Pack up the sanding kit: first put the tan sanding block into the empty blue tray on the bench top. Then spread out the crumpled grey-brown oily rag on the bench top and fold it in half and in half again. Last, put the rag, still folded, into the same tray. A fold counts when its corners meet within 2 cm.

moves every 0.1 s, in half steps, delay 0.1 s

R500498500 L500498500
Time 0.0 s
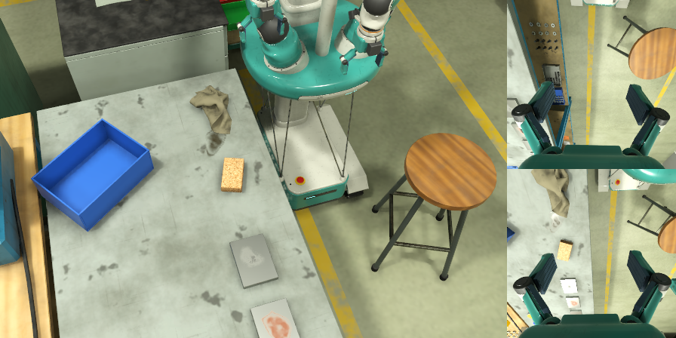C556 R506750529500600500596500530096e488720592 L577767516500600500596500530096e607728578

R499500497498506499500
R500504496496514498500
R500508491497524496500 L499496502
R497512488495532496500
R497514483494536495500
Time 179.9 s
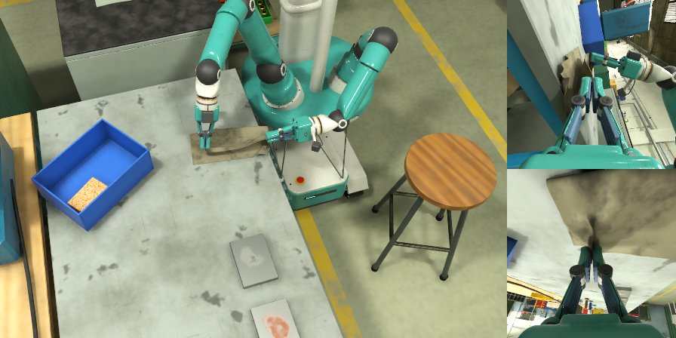C556 R463827493492590457598514511002e490769587 L515829501405499470494403521002e604788566

R502502490504500500500 L501500494508498502500
R502502496503500499500 L501498498504498500500
R500498500
hold
hold
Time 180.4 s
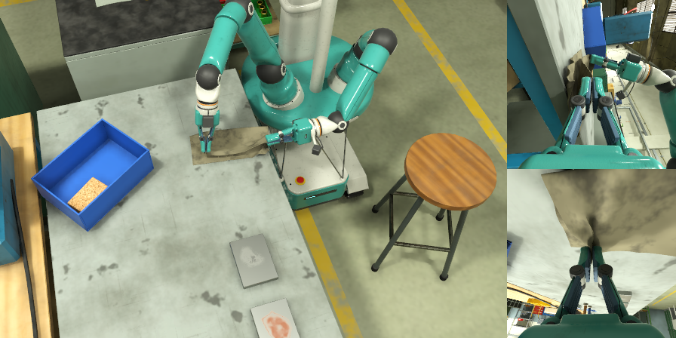C556 R464828491493592461599513511002e489770583 L515830499405500468495401516002e604788566

R498498499501500498500 L500498500502500501500
R498500499504500497500 L499498497
R498502495504500497500 L497498496504500502500
R498506490504498495500 L497498496505498503500
R498506490506498496500 L498498499
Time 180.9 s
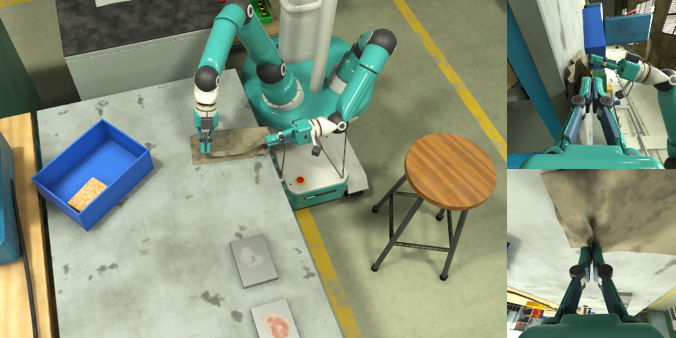C556 R464829490494593463599511512002e489771581 L515831499405500468496401514002e604789565

R498506490506498496500
R499506488504498495500
R499506488504498495500
R499504493504498495500
R499500497502498496515
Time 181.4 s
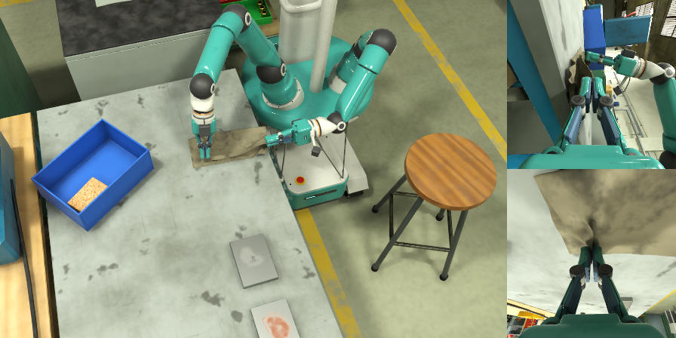C556 R463832487499595468599506514002e487773574 L515831499405499467496401513002e604789565

R500498500501500498506
R502496501500500500513
hold
R497496501500500500506
R496494500
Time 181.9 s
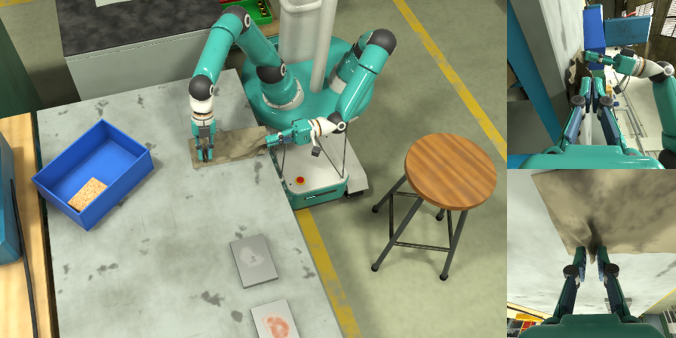C556 R463832487500595468599505515017e487773573 L515831499405499467496401513002e604789565

R496494500
hold
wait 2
R502498501500500500490
R504498502500500500485
R504498502
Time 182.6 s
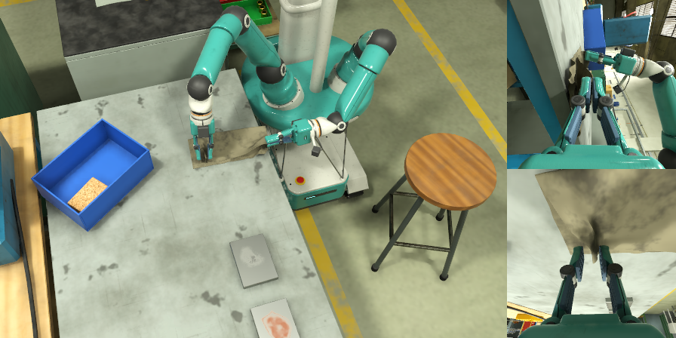C556 R463832487500595468599505515022e486774573 L515831499405499467496401513002e604789565

R502498501
R500498500
R500498500500500500495
hold
hold
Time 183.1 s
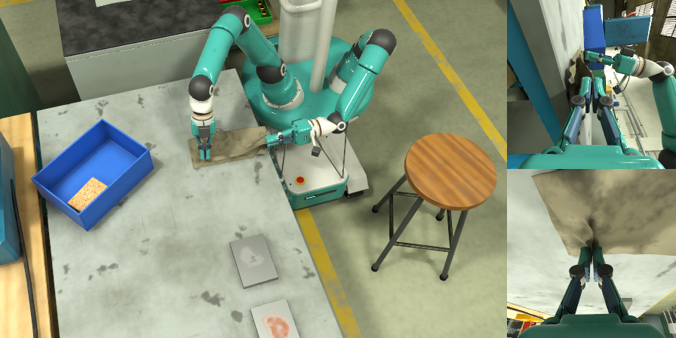C556 R463832487500595468599505515002e487774573 L515831499405499467496401513002e604789565

hold
hold
hold
R502492501498502508500
R504486500499506517500
R506486501500508524500
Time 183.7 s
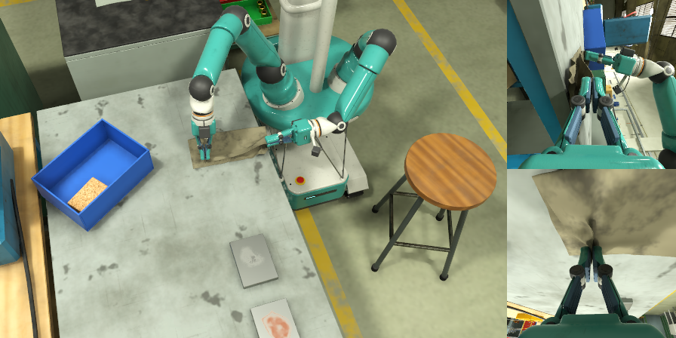C556 R464832487496595468599509514002e488773574 L515831499405499467496401513002e604789565

R504492500499510530500
R505494498498510532500
R505494498498508532500
R503496499498508532500
R503496499496510531500
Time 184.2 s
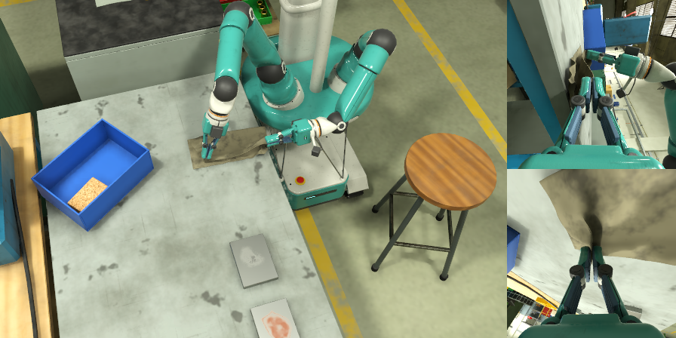C556 R465830486469590468594534506002e490771576 L515831499405499467496401513002e604789565

R505496498496510531500
R505496498498510532500
R504496500498510532500
R504498500499508530500
R504502500498508528500
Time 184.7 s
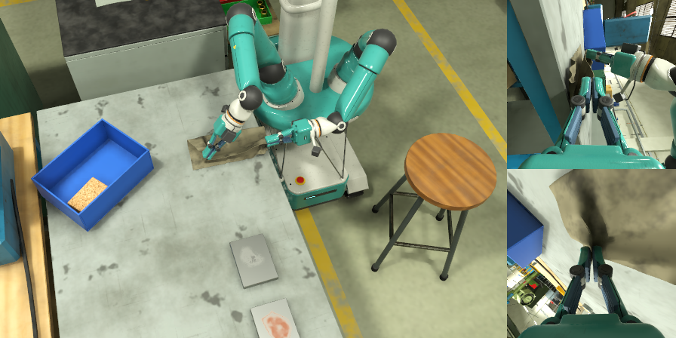C556 R466830486441575470579561496002e492772573 L515831499405499467496401513002e604789565

R505506498497506525500
R505506498499504520500
R504504502500504513514
R501500503499502506506
R501494503499502502511
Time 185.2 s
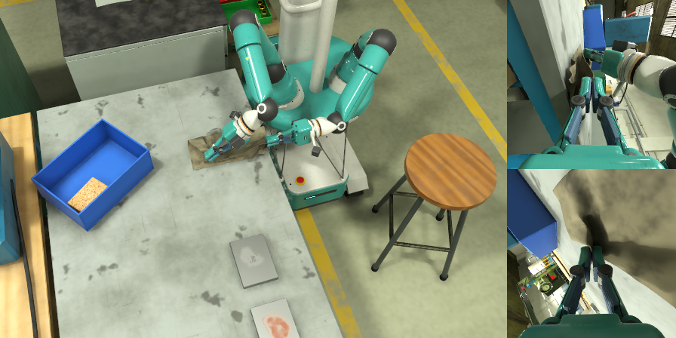C556 R468832485426561472565576492002e494773567 L515831499405499467496401513002e604789565

R504490502
R508488502500500500509
R511484505
R514480509
R511486505
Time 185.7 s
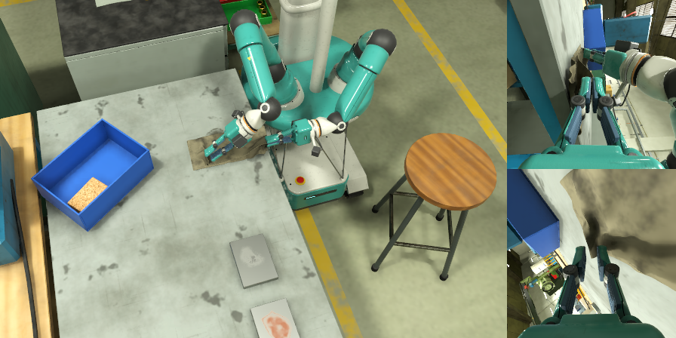C556 R469830486425560472564576491016e494772568 L515831499405499467496401513002e604789565

hold
hold
hold
R499492502503498495504
R499488502503496488500 L499498502503502499500
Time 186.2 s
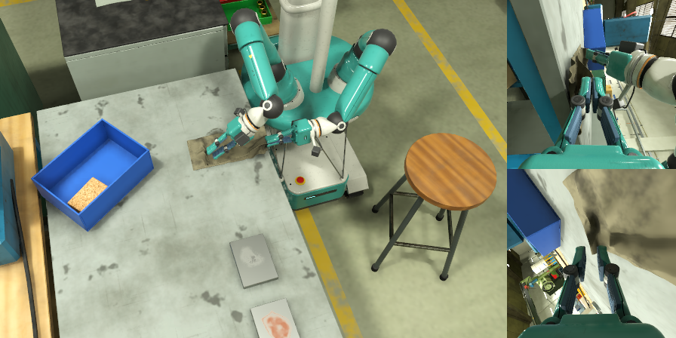C556 R471829487425560472564576491016e495772568 L515831499405499467496401513002e604789565

R499484502506496483500 L499498502503504499500
R500482500509494477506 L500498500503504499500
R498484499510492474500 L500498500503504499500
R497486501508492473503 L500498500503506499500
R497490501509492471500 L500498500503506499500
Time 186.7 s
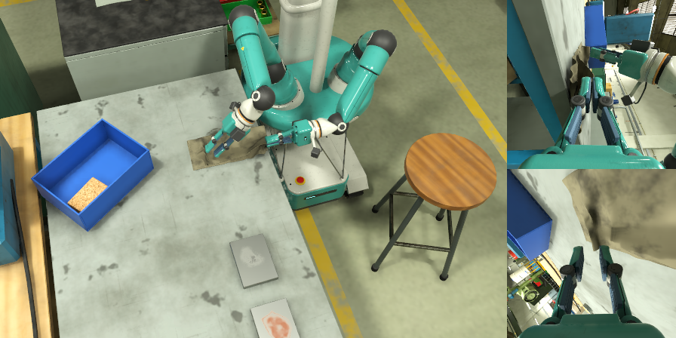C556 R470825487440576474578562501024e493771572 L515831499404501471496401511002e604790564

R498492499511492472504 L500498500503504499500
R498496499510494474500 L500498500503504499500
R497498501511494472503 L500498500503504499500
R496500498511494472500 L500496500502504501500
R497500496511494472503 L500496500502504501500
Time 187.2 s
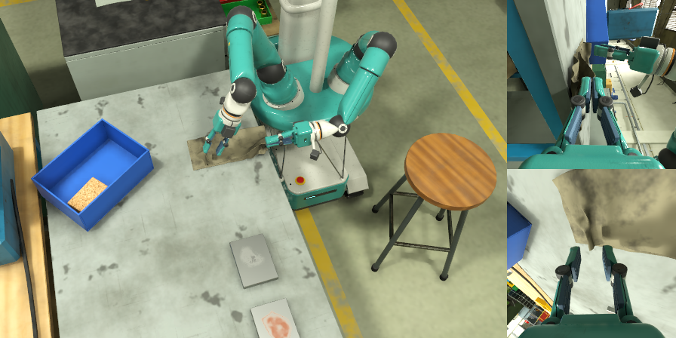C556 R470825486462590479591541511032e491772571 L515832498403502475495401509002e604791564

R497500496511496472500 L500498500503504499500
R495500496511496472503 L500498500503504499500
R495498496513494473500 L500496500503504499500
R496498498510494474500 L500496500503504499500
R498500499509496477500 L502498501504506500500
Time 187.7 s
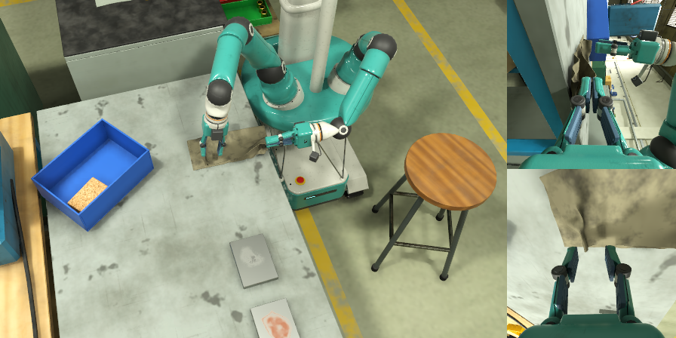C556 R469825485488599488597514519039e489777562 L515831498402503479495400507002e604792563

R497502501509496480500 L502500501505508498500
R497506501508498484500 L501500498505508498500
R497506501505500489504 L498500499505508498500
L499498502
R500498500
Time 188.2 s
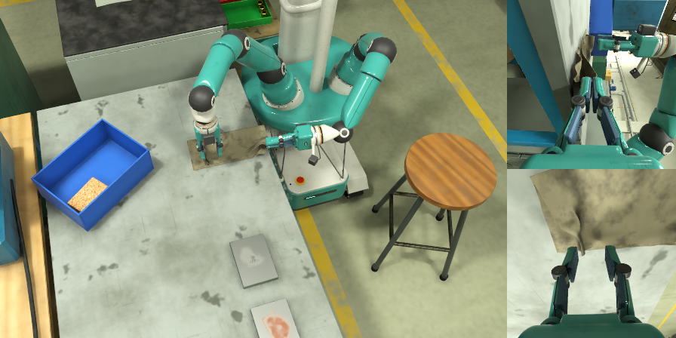C556 R468827485506600496597495522039e486782555 L515832498401505485494400502002e604794561

R500498500500500500497
hold
hold
hold
hold
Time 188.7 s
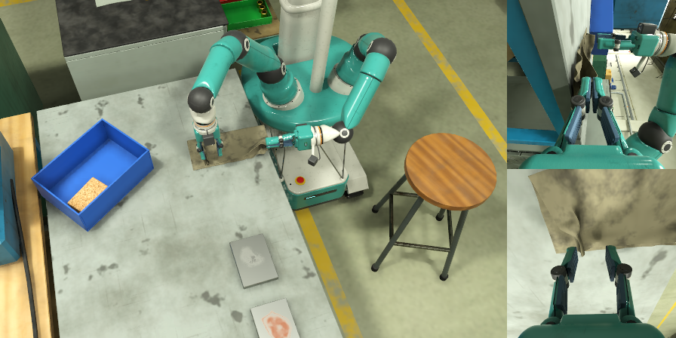C556 R468827485506600496597495522040e486782554 L515832498401505486494400502002e604794561

hold
L500500500
L500504500
L500506500
L501504503
hold
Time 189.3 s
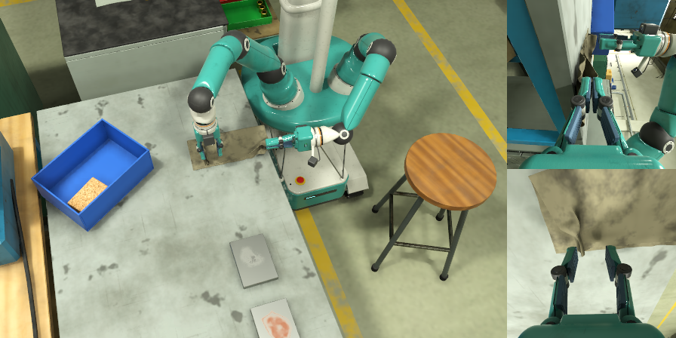C556 R468827485506600496597495522040e486782555 L515834498401505486494400502002e604795560

L499498502
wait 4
L500498500
L500500500
L499502502
L499502502
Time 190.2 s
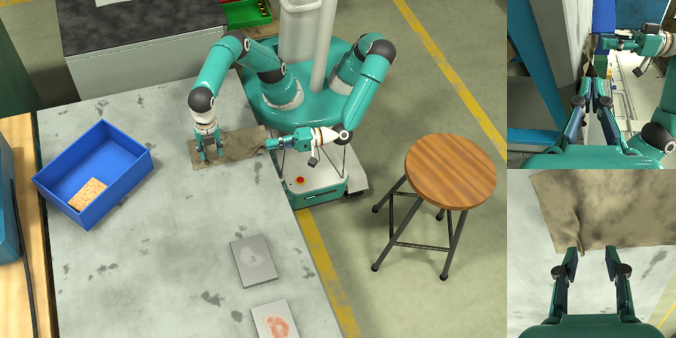C556 R468827485506600496597495522040e486782555 L515835498401505486494400502002e604795560

L499502502
L502502501
L502502501
L500502500
hold
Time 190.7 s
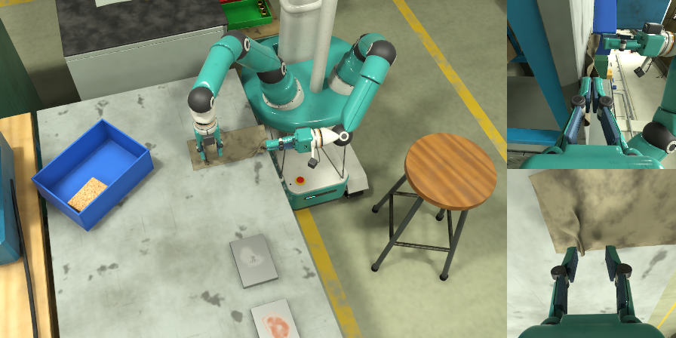C556 R468827485506600496597495522040e486782555 L515836498401505486494400502002e604795559

L499502502
hold
hold
R502504501
R504514502
R505516503
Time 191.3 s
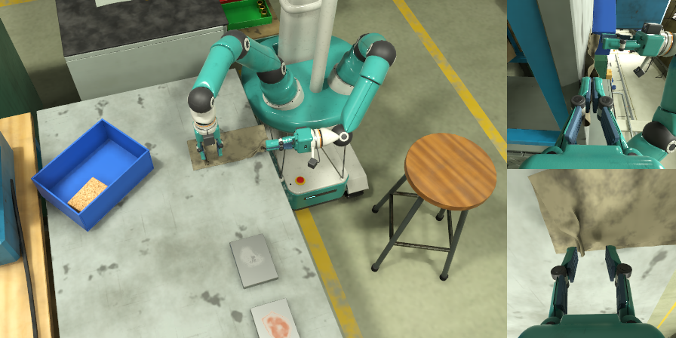C556 R469828485506600496597495522040e486782555 L515836498401505486495400503002e604796559

R505514503
R505512503
R506508501
R506504501
hold
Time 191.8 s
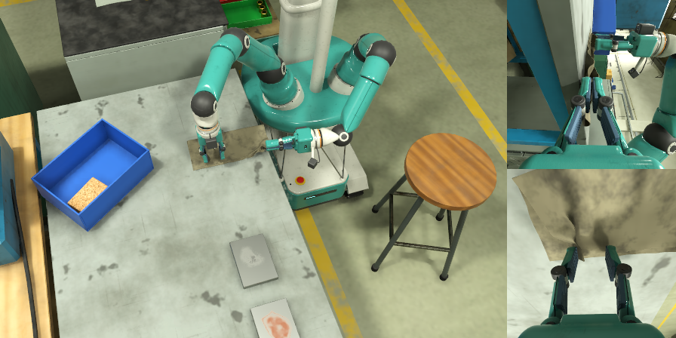C556 R470833485506600496597495522040e486781556 L515836498401505486495400503002e604796559

R500498500
R500498500
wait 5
R499498502
hold
R500500500
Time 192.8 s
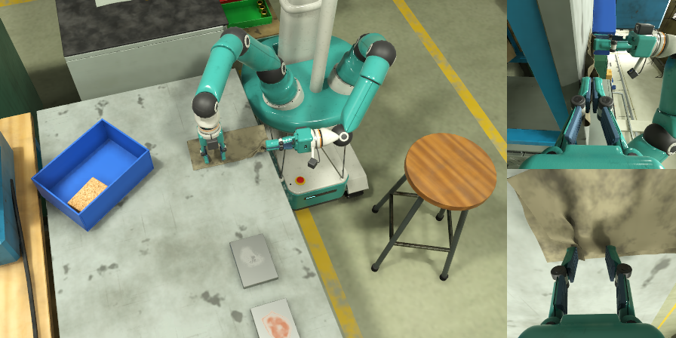C556 R471833485506600496597495522040e486781557 L515836498401505486495400503002e604796559

hold
hold
R499498502
R497500501
R496500500
R495498497
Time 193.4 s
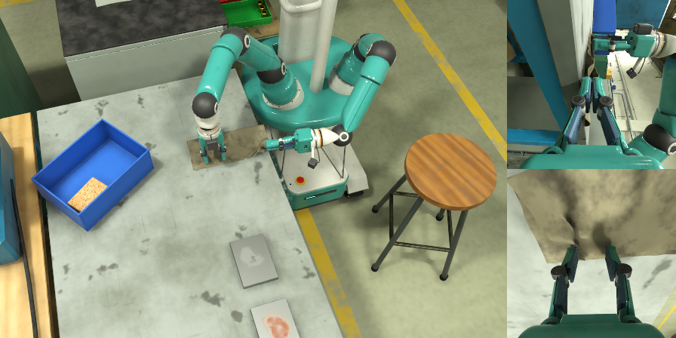C556 R471834485506600496597495522040e486781557 L515836498401505486495400503002e604796559

R490498498
R488500497
R488500497
R490498498
R490498498
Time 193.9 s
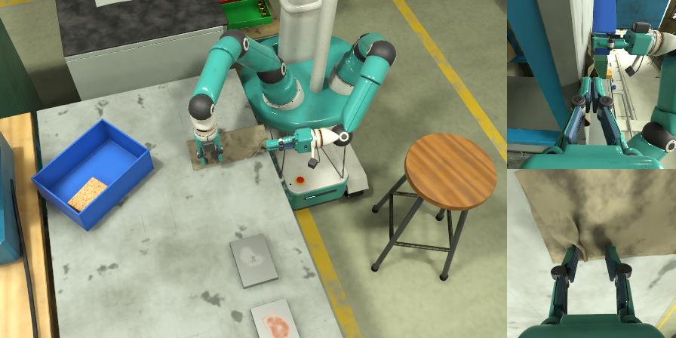C556 R468835484506600496597495522040e485782555 L515836498401505486495400503002e604796559

R490498498
R492500498
R494500499
hold
hold
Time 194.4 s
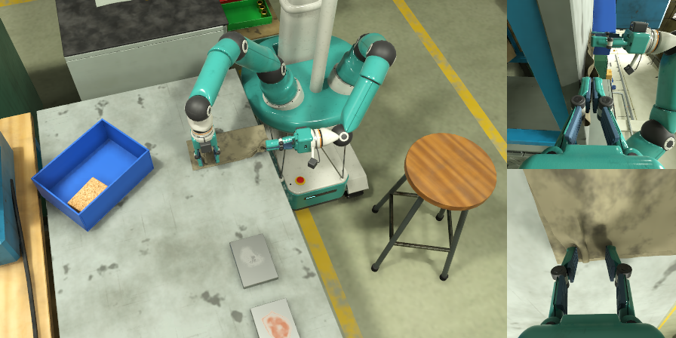C556 R466835484506600496597495522040e485783554 L515836498401505486495400503002e604796559

R500496500
hold
R498498499
R496498498
R493498497
R491498496
R491500496
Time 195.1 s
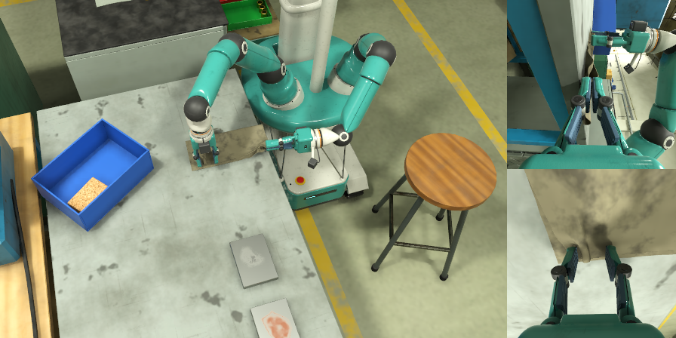C556 R465835483506600496597495522040e484783553 L515836498401505486495400503002e604796559

R489500495
R489500495
R489500495
R489498495
R491500496
